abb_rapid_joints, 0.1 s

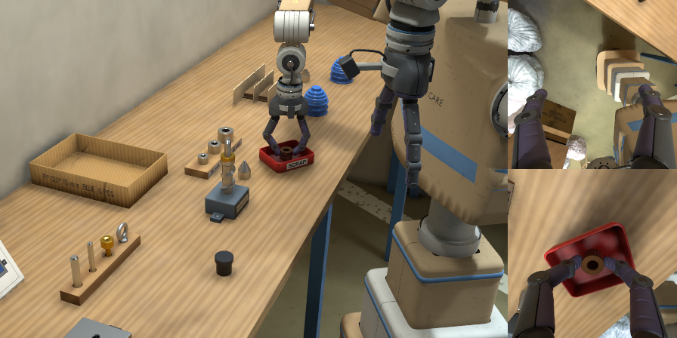R joints 112 49 -126 129 -66 -2 -12, 296 -314 29, 0 0 -100, -100 3 0, 26, tips 0 -21 146, 0 21 146. L joints -11 146 51 114 -83 59 -119, 279 298 345, 0 0 -100, 0 -100 0, 126, tips 0 75 146, 0 -74 147. Torso joints 497. Base. Camera 596 1052 753, -14 -86 -49, -99 15 3
T_ROB_R: MoveAbsJ [111.6,48.6,-125.6,129.4,-66.3,-2.1,-12.0], vmax, fine, tool0;
T_ROB_R: g_MoveTo 25.6;
T_ROB_R: Set_thumb [0.0,-21.0,146.0];
T_ROB_R: Set_index [0.0,21.2,146.5];
T_ROB_L: MoveAbsJ [-10.6,146.4,50.5,113.6,-82.5,59.5,-119.1], vmax, fine, tool0;
T_ROB_L: g_MoveTo 126.1;
T_ROB_L: Set_thumb [0.0,74.6,146.0];
T_ROB_L: Set_index [0.0,-74.0,146.6];
Set_torso [496.7];
Set_base [0.0,0.0,0.0];

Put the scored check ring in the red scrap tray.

T_ROB_R: MoveAbsJ [110.8,48.7,-125.8,129.3,-65.9,-3.1,-12.2], vmax, fine, tool0;
T_ROB_R: g_MoveTo 10.8;
T_ROB_R: Set_thumb [0.0,-3.7,139.5];
T_ROB_R: Set_index [0.0,-2.8,136.5];
T_ROB_L: MoveAbsJ [-10.6,146.4,50.5,113.7,-82.5,59.5,-119.1], vmax, fine, tool0;
